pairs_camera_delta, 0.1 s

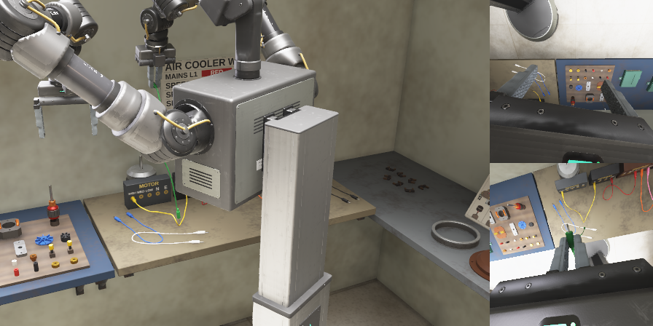R -279 -246 1713, -13 81 58, 90 -15 42, 11. L -426 -77 1344, -2 92 39, -97 7 -22, 110. Base. Camera 969, 2 -92 -39

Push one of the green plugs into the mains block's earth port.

R: position x=+0 y=+0 z=+0 rotation rx=+0.0 ry=+0.0 rz=-0.1 grip=-4 | L: position x=+0 y=+0 z=+0 | base forward=+0 left=+0 turn_left=+0.0
